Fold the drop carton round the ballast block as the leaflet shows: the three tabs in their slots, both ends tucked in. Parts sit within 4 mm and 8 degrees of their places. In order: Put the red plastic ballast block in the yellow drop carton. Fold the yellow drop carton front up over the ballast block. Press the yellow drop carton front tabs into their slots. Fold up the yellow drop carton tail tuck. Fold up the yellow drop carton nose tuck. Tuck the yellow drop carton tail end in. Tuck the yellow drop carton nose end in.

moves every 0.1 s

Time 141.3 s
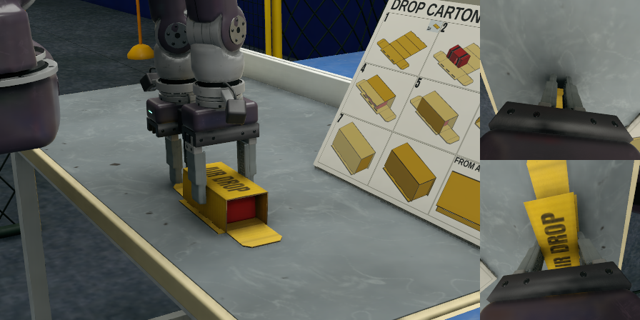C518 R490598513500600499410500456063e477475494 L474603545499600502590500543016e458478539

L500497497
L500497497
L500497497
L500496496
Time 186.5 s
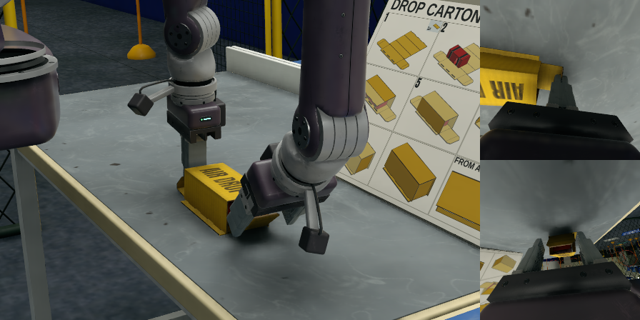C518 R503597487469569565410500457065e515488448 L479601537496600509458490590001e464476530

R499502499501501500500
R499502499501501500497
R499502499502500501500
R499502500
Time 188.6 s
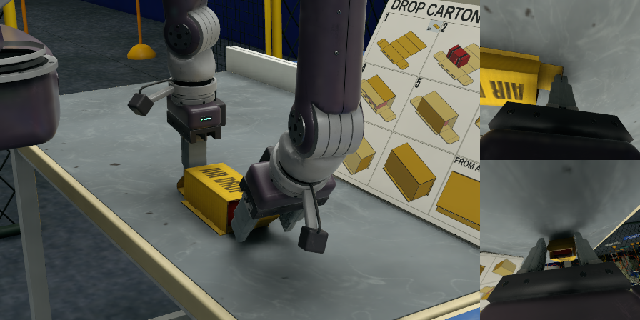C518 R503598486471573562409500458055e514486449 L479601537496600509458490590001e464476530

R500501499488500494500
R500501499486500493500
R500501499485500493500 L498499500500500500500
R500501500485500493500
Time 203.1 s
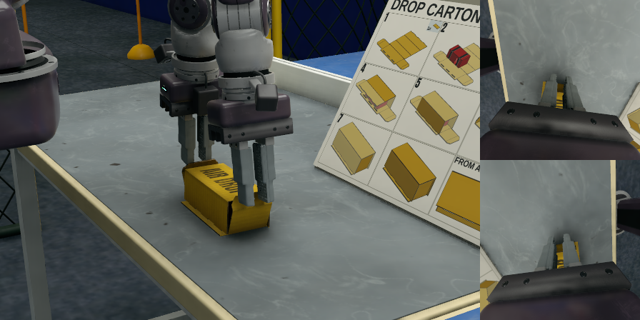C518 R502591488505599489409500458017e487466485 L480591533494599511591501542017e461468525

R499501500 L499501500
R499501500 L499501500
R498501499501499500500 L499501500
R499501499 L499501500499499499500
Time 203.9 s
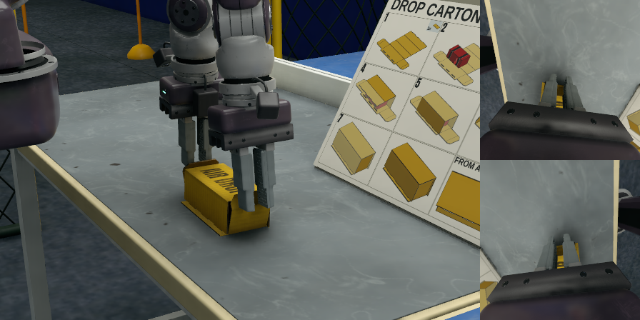C518 R502593488504600491410500457017e489467484 L480592534495599509591500543017e461469527

R500501500502500501500 L499500499498500499500
R499500499502500501500 L499500500498500499500
R498500500 L499500500498500499500
R498500500501500500500 L500500499
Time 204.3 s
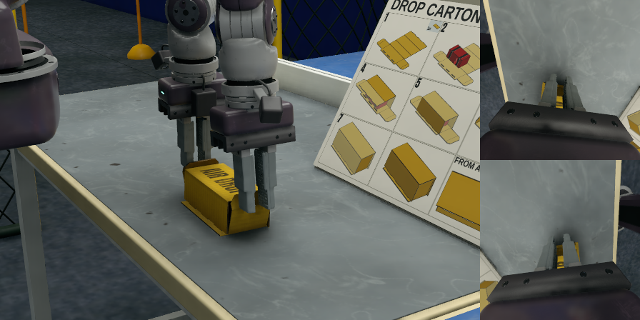C518 R502593488503600494410500457017e490467483 L480593533497600506591501543017e461469528

R498500500
R499500500501500500500
R499500500
hold
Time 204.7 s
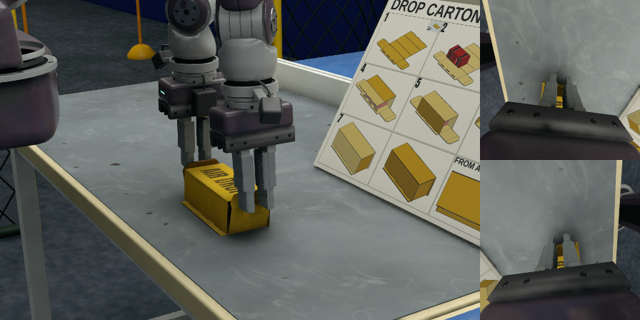C518 R502593488503600495410500457017e490467483 L480593533497600506590500543017e461469528

hold
R498496498501500501503 L499500500496500498500
R498492496502500501503 L499500501493500497500
R499490497503501501495 L497501502492500497500
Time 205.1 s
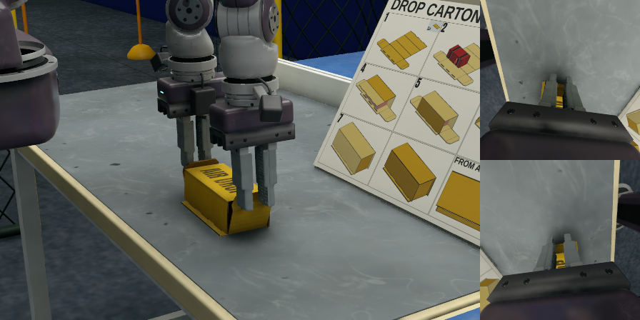C518 R501591487502600497410500457020e490465481 L480593534499600500590501543017e461469531

R499491498503501501500 L498501502492500496504
R498493498502500501500 L500501502492500495500
R498494500501500501500 L500501501491500495500e492505515
R498495503 L499501501490501495500
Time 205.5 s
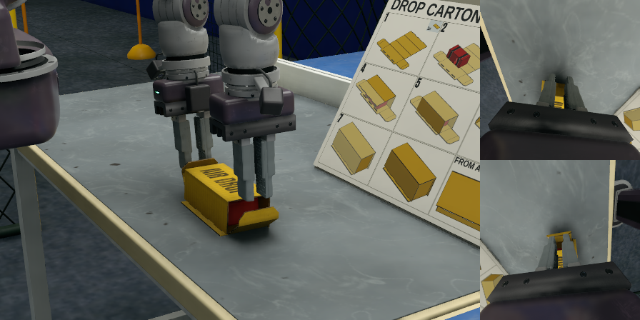C518 R501589487501600500409500458015e490462479 L480594534505599490590500543021e458470537

R497496505500500501496 L499502501490501495500
R495496509 L499502500489500495500
R493497513 L499503499488500495503
R493498516 L499504499488500495500
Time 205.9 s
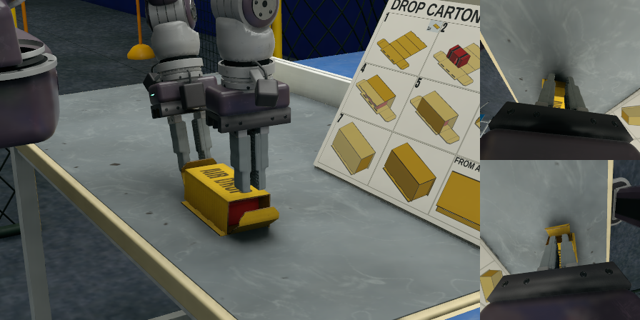C518 R499587491500600500409499458011e487462481 L480595535513595472591500542024e453474544

R492498517 L500504499488500494500
R491498517 L500503498488500494500
R492499518501500500503 L500502497488500495504
R492499518 L500503497489500495500
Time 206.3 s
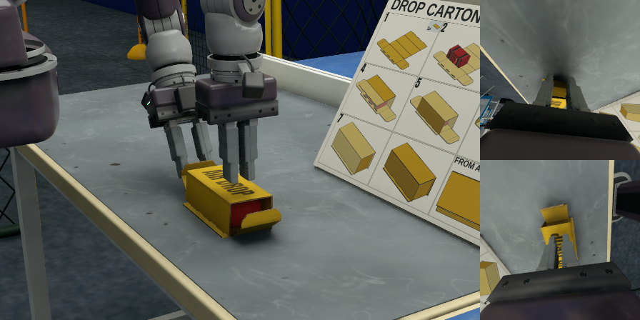C518 R496586498500600500409500458013e483462485 L480597534520588457591500542028e450480551

R491499518501500500494 L501503497489500494500
R489500520 L500503496488499495500
R488500523 L500502497488499495504
R489499524501499501500 L500502497489500495500
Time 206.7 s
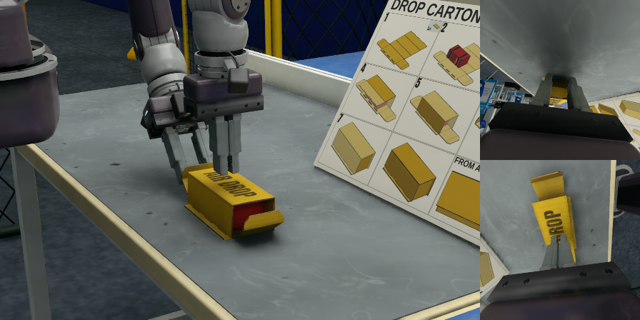C518 R491587508500600500409500458005e478463491 L480598533528576441590500543032e449488558

R489499524502499501500 L500502497490500495500
R489499523 L500501497493500496500
R490498521502500501500 L500501497496500498500
R490498520 L500501497498500499500
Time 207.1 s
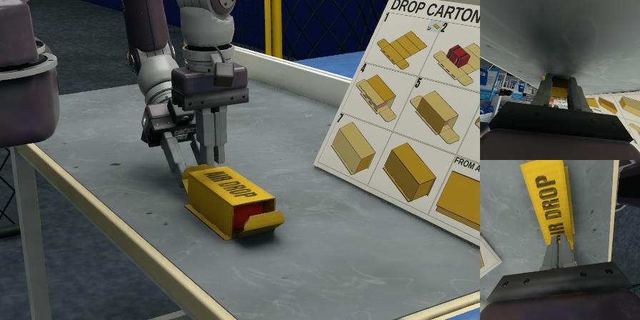C518 R486586519499600502409500458005e473464495 L481599533532567433591500543032e448494562

R491500518502500501500 L500500498
R493501516
R494500513502500500500
R494500510
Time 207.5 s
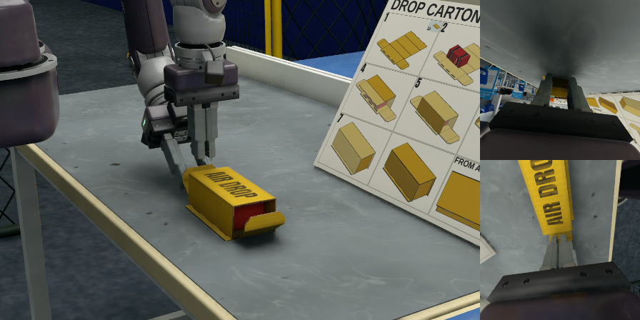C518 R483587526498600503409500458005e470466498 L481599533532566432591500543032e448494562

R495500508
R496500507501500501500
R497501507
R497501506501500500500
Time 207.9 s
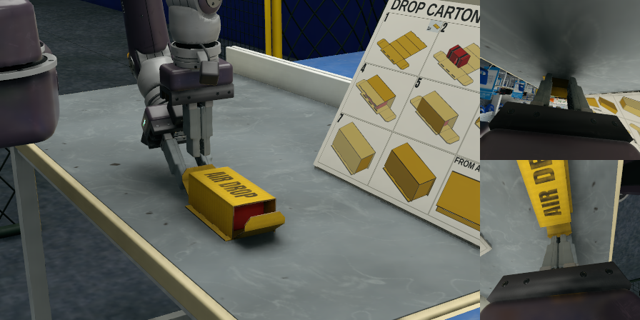C518 R481587530497600505409500458005e469467500 L481599533532566432591500543032e448494562

R497501504501500500500
R498501502
R499501502
R499501501501500500500
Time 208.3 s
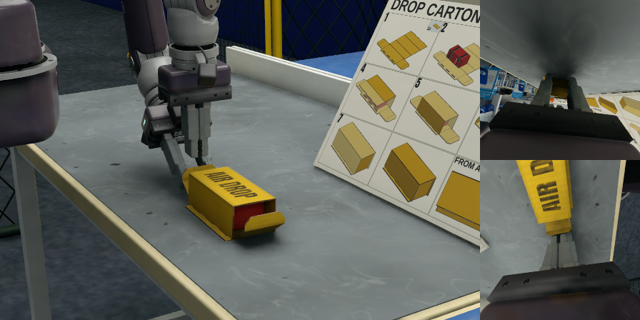C518 R480588532497600506409500458005e468469501 L481599533532566432590500543032e448494562

hold
hold
hold
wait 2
R500499498 L500499498
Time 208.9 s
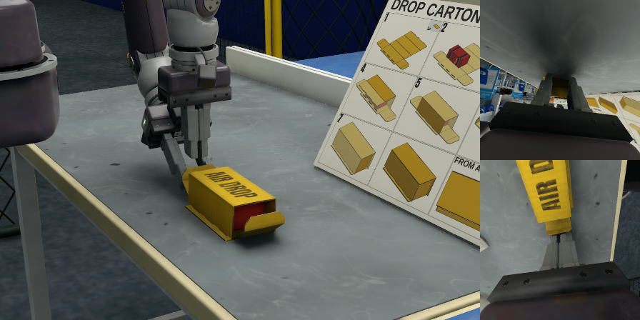C518 R480588532497600506409500458005e468469501 L481599533532566432590500543032e448494562

hold
R500499498
hold
L500500498
hold
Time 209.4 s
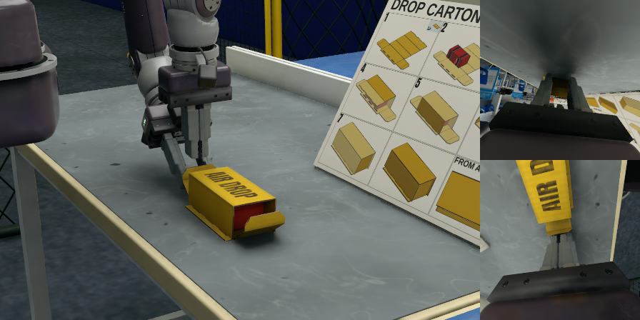C518 R481588532497600506409500458005e468468501 L481599532532566432591500543032e448494562

R500498497 L499500500503500501500
R501498496 L498500501505500503500
R501498495 L499500501506500503500
R501498495 L499500501506500502500
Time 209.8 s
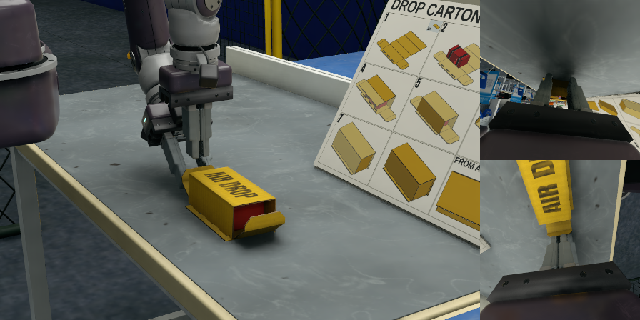C518 R481588531497600506409500458005e469468500 L480600533530571436591500543032e448492560

R501498496 L499500500505500502500
R501499496 L499501499504500502500
R500499496 L500501498503500502500
R500499497 L500501497502501501500
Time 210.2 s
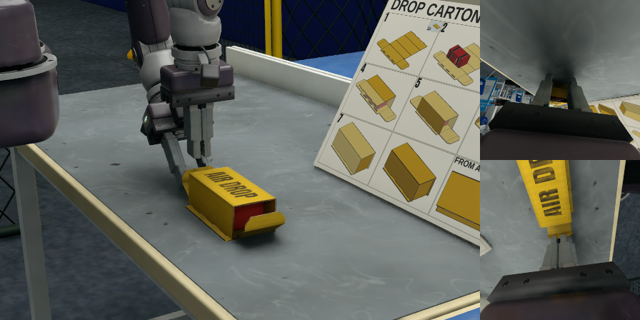C518 R481588530497600506409500458005e469467499 L480600533528576441590500543032e449490558

R501499497 L501500496
R501498497 L501499495500500500500
R500498497 L501499495499500499500
R500499497 L501499495497500499500
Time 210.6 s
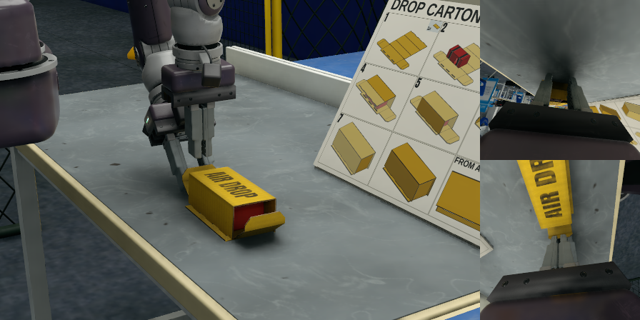C518 R482587529497600506409500458005e470467499 L481600532527576441591500542032e450490557

R500499497 L502498495496500498500
R500499497 L502497495496500498500
L502497495496499498500
R500500498 L502497495496499498500
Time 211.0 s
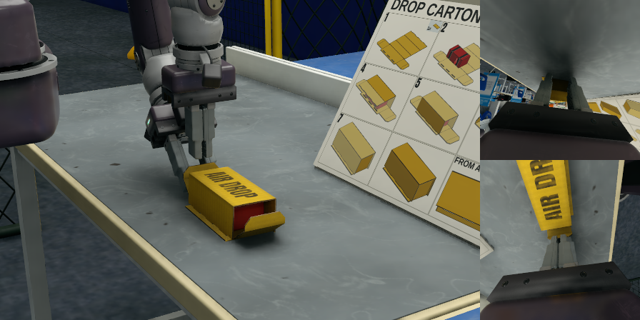C518 R482587528497600506409500458005e470467499 L482600530530571436591500542032e450492557

L501498495497500499500
R500499498 L501498496498500499500
R500499498 L501498497498500499500
R500500498 L500498497
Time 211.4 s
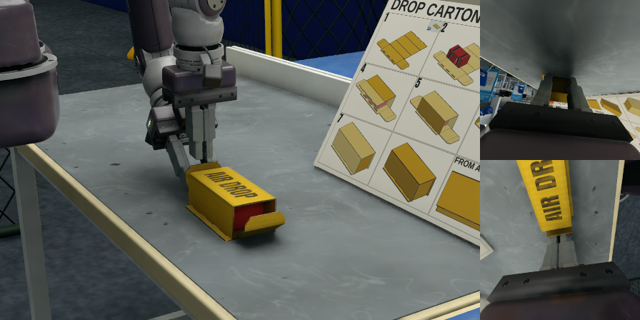C518 R482588528497600506409500458005e470467498 L483599529531568434591500542032e450493558

L500499497499500499500
L500499497
R499500499
hold
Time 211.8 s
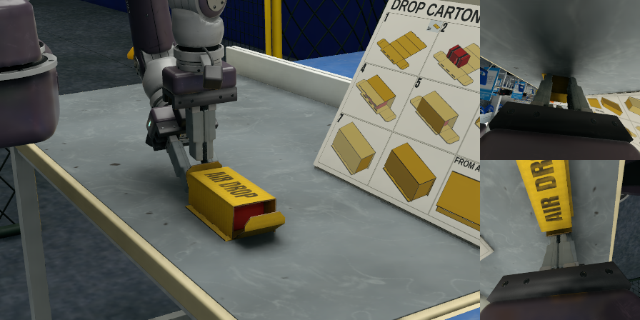C518 R482588528497600506409500458005e470467499 L483599528531567433591500542032e450493558

hold
R500499499
L499499499
hold
R500500498 L499499499
R501501497 L499499498
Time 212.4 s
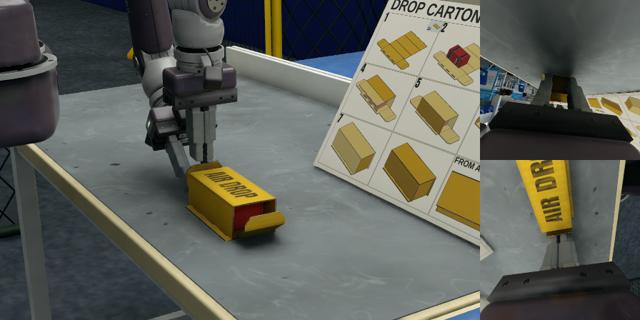C518 R482588528497600506409500458005e470467499 L483599528531567433591500542032e450493558

L499499498
R500501498
hold
R500501499
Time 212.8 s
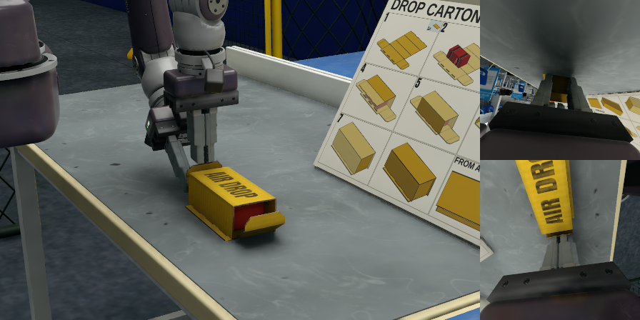C518 R483589527497600506409500458005e471468499 L483599528531567433591500542032e450493558

R499502499
R499502498501500501500
R499502498 L499499500
R500502498
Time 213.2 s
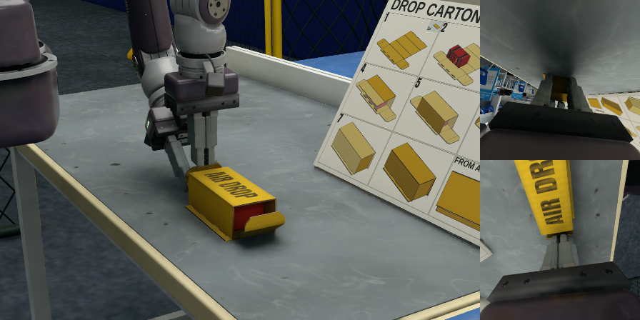C518 R483590527496600507409500458005e472468499 L482599528531567433591500542032e450493558

R500502499501500500500 L499499500
R500502499502500501500
R500502499502500501500
R500502499502500501500 L500500499
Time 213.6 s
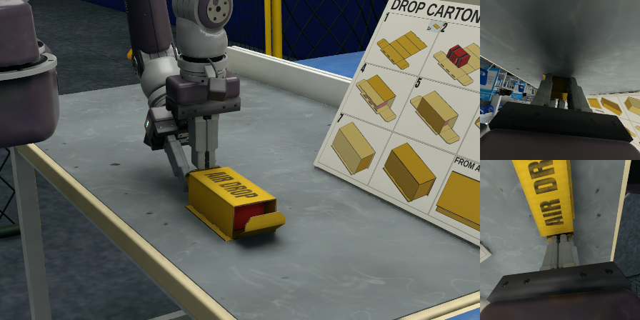C518 R483591527495599509409500458005e473469499 L482599529531567433591500542032e449493558

R500502499503500501500
R499502499
R499501500502500500500
R499501500
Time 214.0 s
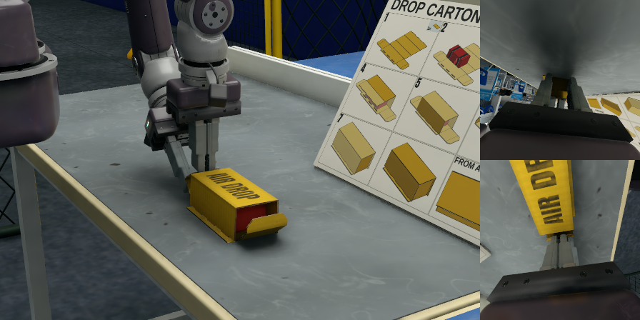C518 R483592527494599512409500458005e473470498 L482599529531567433591500542032e449493558

R499501499501500501500
R499501499
hold
hold
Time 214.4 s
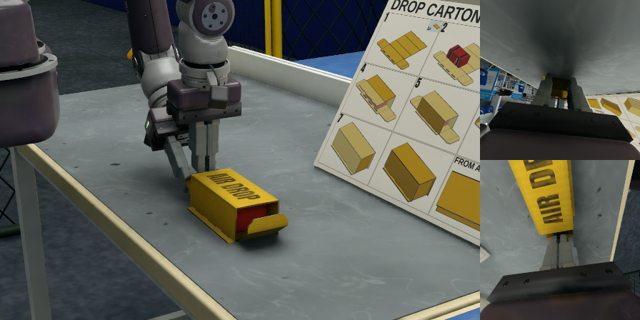C518 R483592527494599512409499458005e474470498 L482599529531568433591500542032e449493558

hold
R501501499 L500499498499501499500
R501501498
R501501498501500499500 L500498498
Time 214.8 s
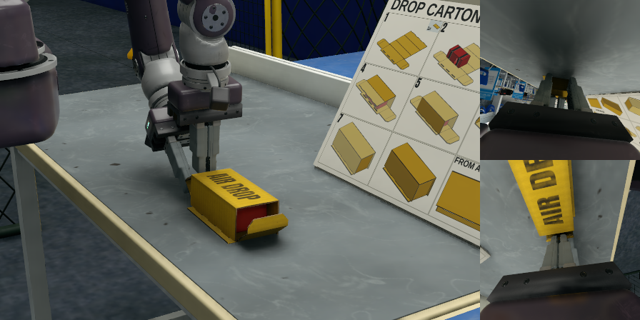C518 R483593526494599512409500458005e474470498 L482600529531567432591500542032e449494559

R501500498
R501500498 L500498498
R500501498
R500501498 L500499498
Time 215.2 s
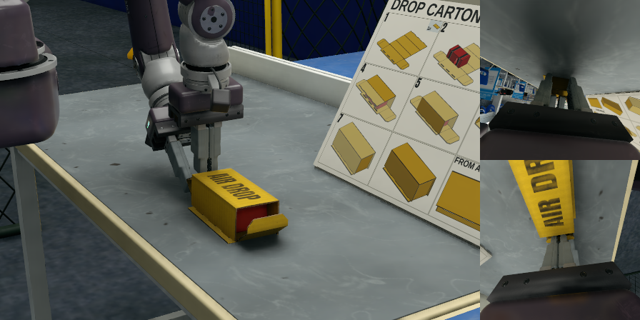C518 R484593526494599513409500458005e475470498 L482599529531567432591500542032e450494558

R500501498 L500499497
L500499497
L501498497
R499500499
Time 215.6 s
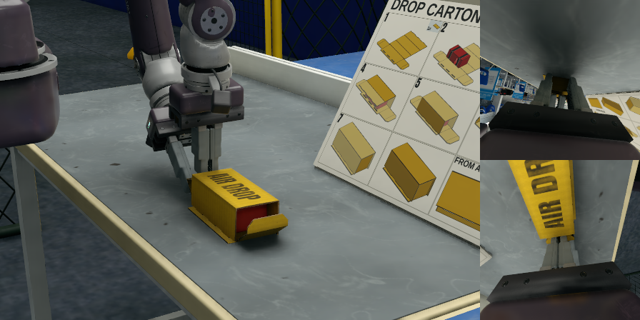C518 R484593526494599513409500458005e475470498 L483599528531567432591500542032e450494558

L501498498
L501498497
hold
L500498497
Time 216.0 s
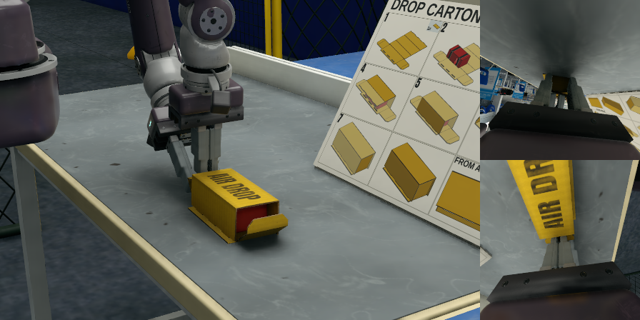C518 R484593525494599513409500458005e475470498 L483599527531567432591500542032e450493557

L500498497
R500499499 L500498497
hold
L500498497
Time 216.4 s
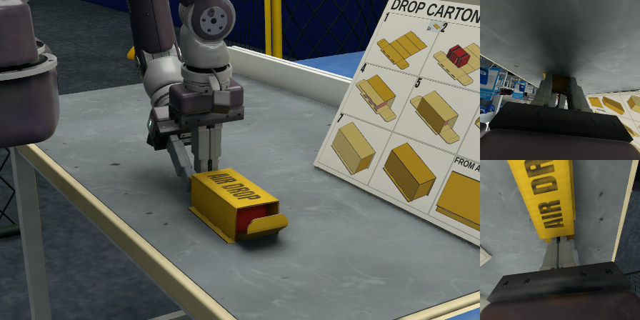C518 R484593525494599513409500458005e475470498 L483598527531567432591500542032e450493557

hold
R500499499 L500498497
R500498499
R499498500501500501500 L501498497
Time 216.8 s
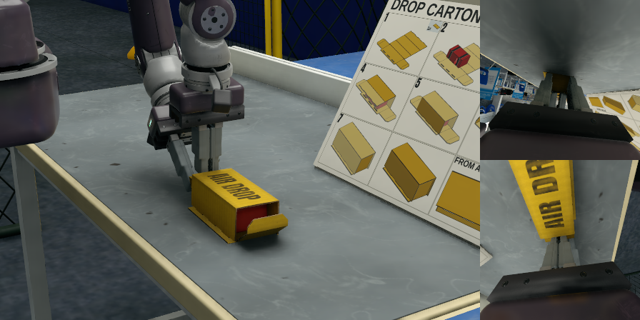C518 R484593525494599513409500458005e475470498 L484598526531567432591500542032e450493556

R499499500502500501500
L500499498
hold
hold
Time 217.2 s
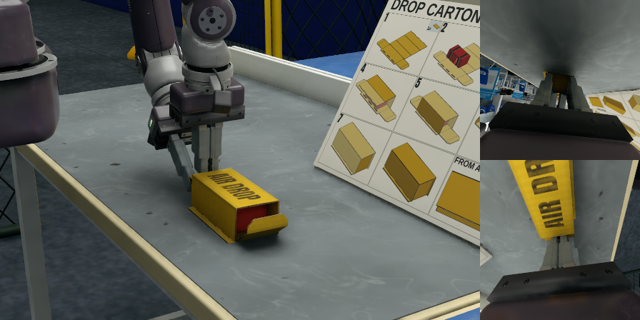C518 R484593526494599514409500458005e475470498 L484598526531567432591500542032e450492556

R500496499
R500493499 L500499498
R500493499
R501494499 L499499497500499500500
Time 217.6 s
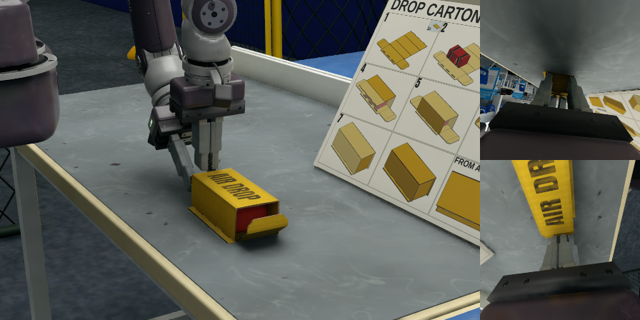C518 R484591526493599514409500457005e475468497 L484598526531567432591500542032e451492556

R503496495
R504498491499500500500
R505500487498500499500
R506500484497500499500 L500499499500500500496
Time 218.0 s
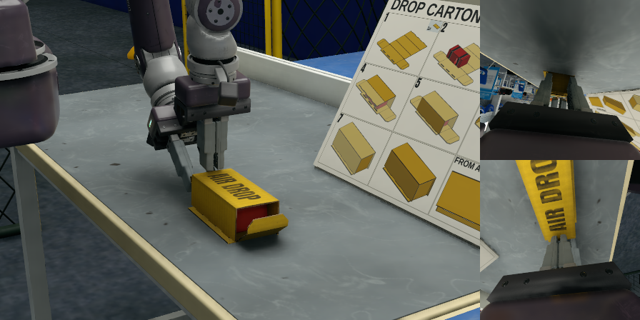C518 R487590522494599512409500458005e476467495 L484598525532567432591500542032e450492556

R505500484497500499500 L500499498
R504501486497500498500 L500499498500500500494
R504502488497500498500
R503502490497500499500
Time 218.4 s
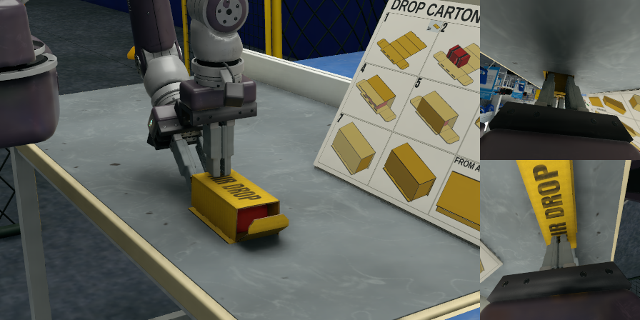C518 R489591516496600508409500458005e478467494 L484598525532567432591500542024e451492556

R501503493498500499500 L499499499501500500500
R500504496 L499499499501500500496
R500503497
R500504497 L500499499501500501500
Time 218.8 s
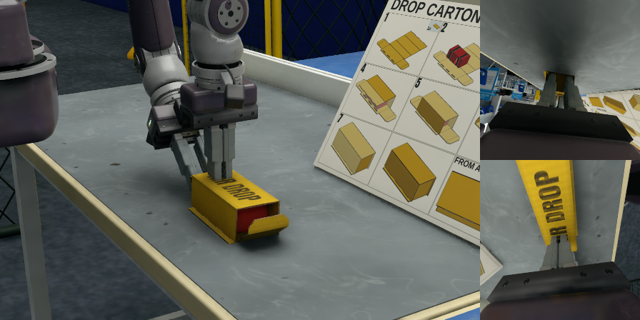C518 R489591515497600507409500458005e479468494 L484598525532567433591500542020e450492555

hold
L500500498
L500500497501500500500
L501499497
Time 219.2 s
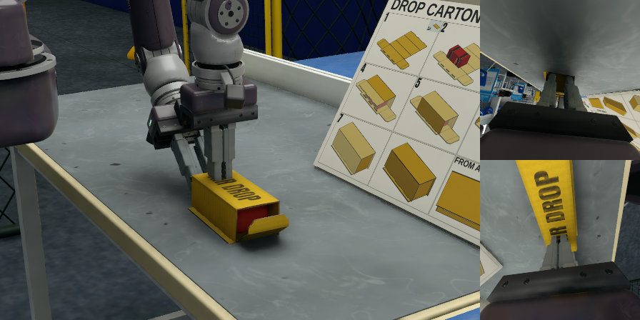C518 R489591515497600507409500458005e479468494 L484598525531568434591500542020e451491555

L501498497501500501500
L501498497501500501500
L501499496501500500500
R500504498 L501499496501500500500
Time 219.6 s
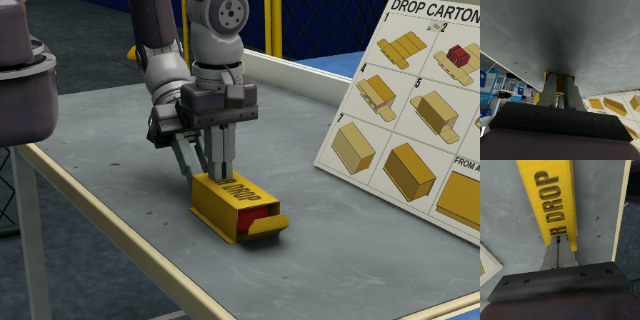C518 R489591515497600507409500458005e479468494 L484598525530570435591500543020e451490554

L501499495501500500500
L502499495501500501500
L502498495501500501500
L502498495501500500500
